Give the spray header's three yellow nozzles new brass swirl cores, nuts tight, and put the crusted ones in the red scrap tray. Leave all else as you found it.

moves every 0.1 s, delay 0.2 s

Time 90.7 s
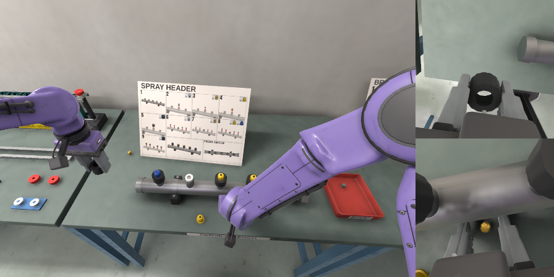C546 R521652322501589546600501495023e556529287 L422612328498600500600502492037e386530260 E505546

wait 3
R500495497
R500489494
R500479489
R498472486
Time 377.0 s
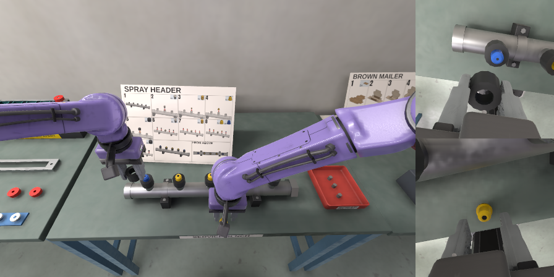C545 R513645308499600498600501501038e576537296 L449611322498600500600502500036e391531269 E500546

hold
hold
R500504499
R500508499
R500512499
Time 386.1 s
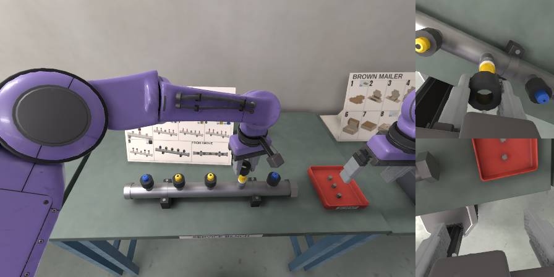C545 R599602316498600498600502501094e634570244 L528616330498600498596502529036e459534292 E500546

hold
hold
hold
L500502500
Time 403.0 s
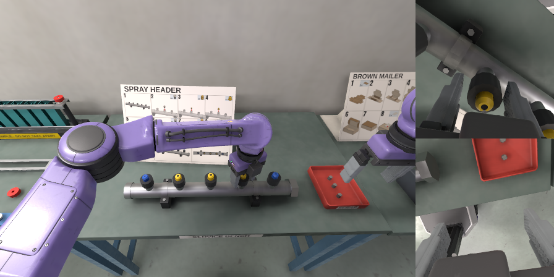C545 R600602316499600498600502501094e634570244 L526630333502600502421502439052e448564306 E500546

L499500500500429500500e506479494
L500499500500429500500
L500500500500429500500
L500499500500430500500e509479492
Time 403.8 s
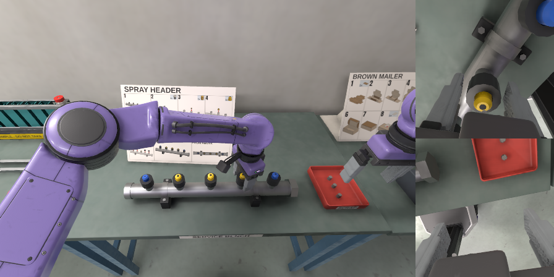C545 R600602316499600498600501501094e634570244 L527631331498600502563503422052e454550302 E500546

L499500500500429500500e513482488
L499499500500431500500
L500499500500440500500
L500500500500452500500
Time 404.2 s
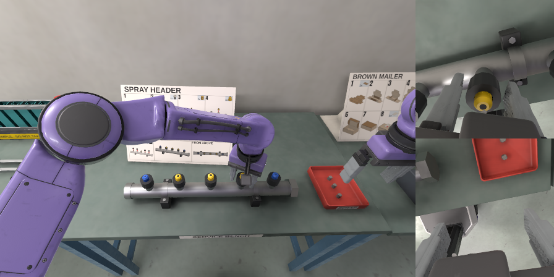C545 R600602316499600498600502501094e634570244 L527631330497600500597503477052e458544298 E500546

L500500500500469499500
hold
hold
hold
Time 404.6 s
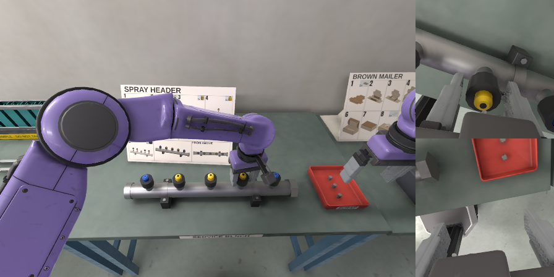C545 R600602316499600498600502501094e634570244 L528631331498600499596502528052e461540295 E500546

hold
hold
L500499500500500500460
L500499500500500500460
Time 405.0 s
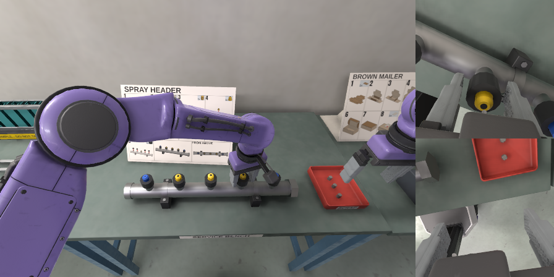C545 R600602316499600498600502501094e634570244 L528631331498600499595502530052e461540295 E500546

L500499500500500500462
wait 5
L500499500500509500500
L500499500500520500500e494506506
L500499500500535500500
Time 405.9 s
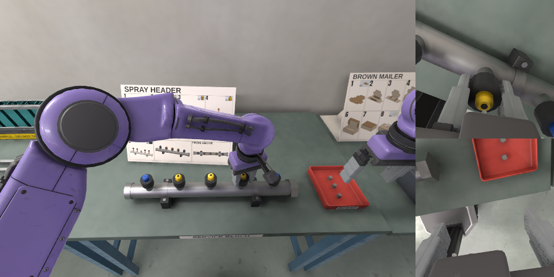C545 R600602316499600498600502501094e634570244 L528631331498600499595502530037e461540295 E500546

L500500500500547500500
L500500500500555500500e487517512
L500500500500559500500
L501500500500560500500
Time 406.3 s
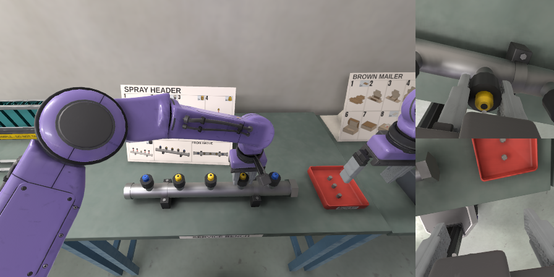C545 R600602316499600498600502501094e634570244 L528631330498600500600502494037e458543298 E500546

L501500500500561500500e488520512
L501500500500561500500
L501500500500561500500
L501500500500561500500e490520509
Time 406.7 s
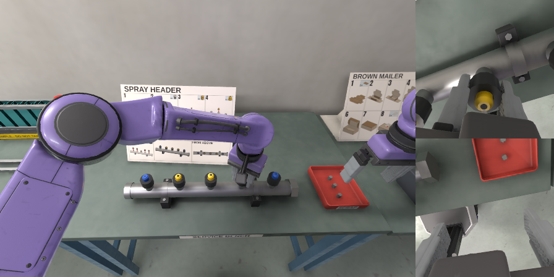C545 R600602316499600498600501501094e634570244 L527630331498600501576502435037e454549302 E500546

L501500500500561500500
L501500500500561500500e492522508
L501500500500561500500
L501500500500561500500
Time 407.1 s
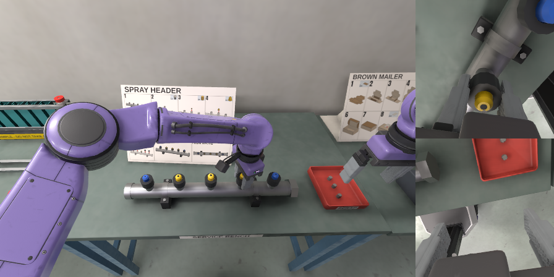C545 R600602316499600498600502501094e634570244 L526631332499600502521502402037e451555304 E500546

L501500500500561500500e494521505
L501500500500561500500
L501500500500561500500
L501500500500561500500e497521504
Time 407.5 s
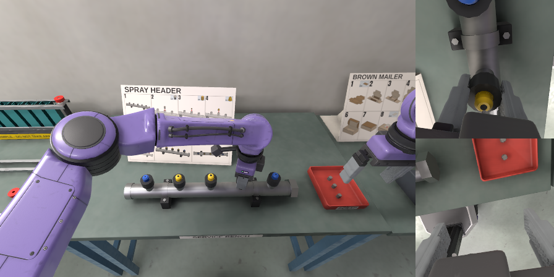C545 R600602316498600498600502501094e634570244 L526631333501600502457502410037e449561306 E500546

L501499500500561500500
L501499500500561500500e497521503
L500500500500561500500
L500500500500561500500e497520501
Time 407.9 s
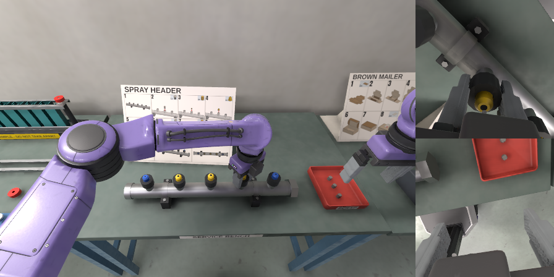C545 R600602316499600498600501501094e634570244 L526631334502600501411502454037e448568307 E500546

L500500500500561500500
L500500500500561500500e499520501
L500500500500562500500
L500500500500562500500e501520500
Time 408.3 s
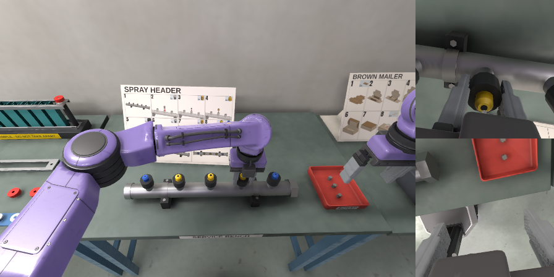C545 R600601316499600498600502501094e634570244 L528630334502600500403502525037e447572307 E500546

L500500500500561500500
L500500500500561500500e501519499
L500500500500559500500
L500499500500552500500
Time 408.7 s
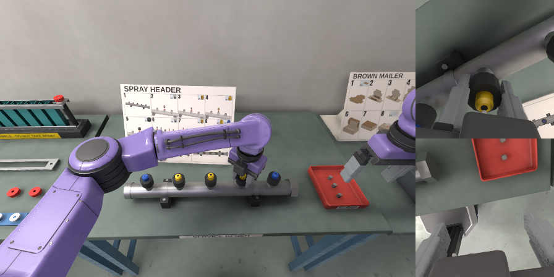C545 R600602316498600498600502501094e634570244 L529631334502600499439502579037e447579307 E500546

L500499500500542500500e502512499
L500499500500527500500
hold
L500499500500506500500
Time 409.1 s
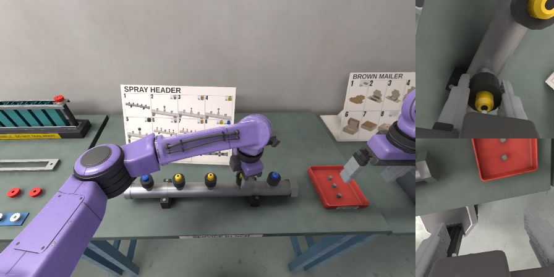C545 R600602316498600498600502501094e634570244 L529631333501600498480502598037e448583307 E500546

hold
hold
hold
L500499500500500500515
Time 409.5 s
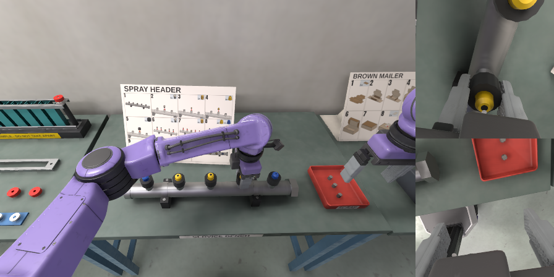C545 R600601316499600498600502501094e634570244 L529630333501600498488502599037e448583307 E500546

hold
hold
hold
hold
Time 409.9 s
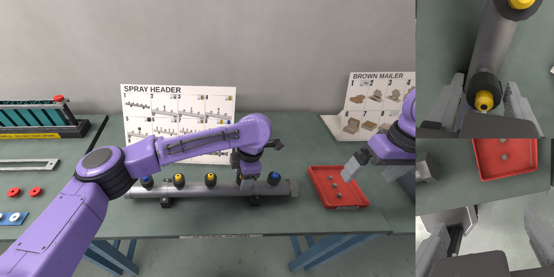C545 R600601316499600498600502501094e634570244 L529630333501600498488502599052e448583307 E500546

hold
L500500500500490500500
L500500500500477500500
L500500500500460500500e499489501
L500500500500446500500
L500500500500436500500e500484501
L499500500500432500500
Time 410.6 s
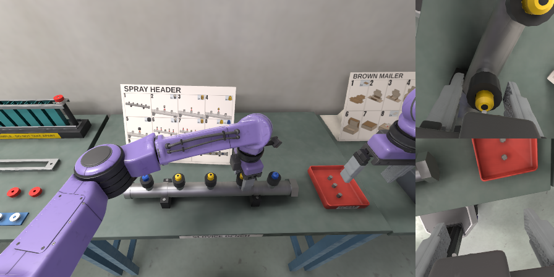C545 R600601316499600498600502501094e634570244 L529630333501600498457502590052e448580307 E500546

L499500500500430500500e499481500
L499500500500430500500
L500500500500429500500e501480499
L500499500500429500500
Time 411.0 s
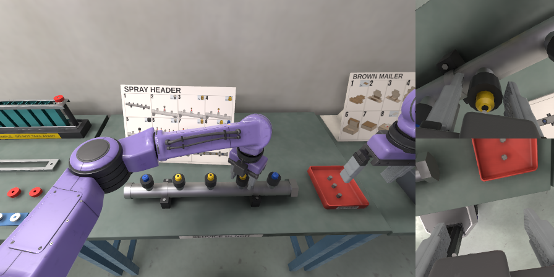C545 R600602316498600498600502501094e634570244 L528631334502600500407502538052e447574307 E500546

L500499500500429500500e502480498
L500499500500430500500
L500499500500430500500e503480498
L500499500500430500500
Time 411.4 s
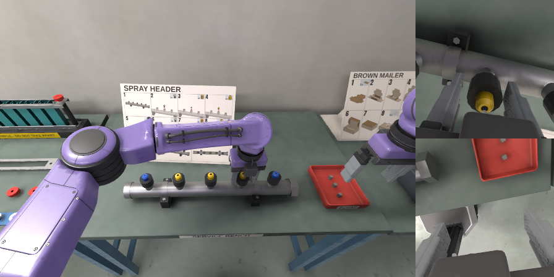C545 R600601316499600498600502501094e634569244 L527630334502600501404502473052e448567307 E500546

L500499500500430500500
L499500500500429500500e505478495
L499500500500429500500
L499500500500429500500e506480494
